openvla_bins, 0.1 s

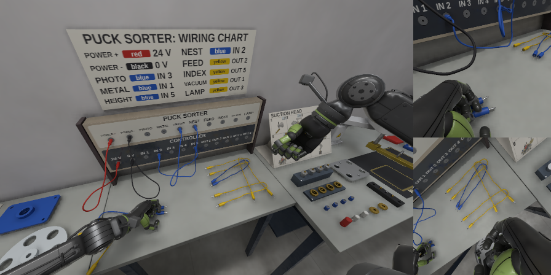R 187 41 419, -82 57 5, 31 38 87, 14, tips 17 27 106, 17 67 108, 7 43 74, -10 40 66, -21 40 59. L -187 321 585, 53 63 57, 7 63 -77, 13, tips 18 -27 106, 18 -66 106, 6 -44 74, -10 -41 66, -21 -39 59. Base. Head -17 36. Camera 609, 0 -81 -59

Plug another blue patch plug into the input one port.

128 128 128 128 128 128 37 128 128 128 128 128 128 128 128 128 128 128 128 128 128 128 128 129 128 127 128 128 37 128 128 128 128 128 128 128 128 128 128 128 128 128 128 128 128 128 128 128 128
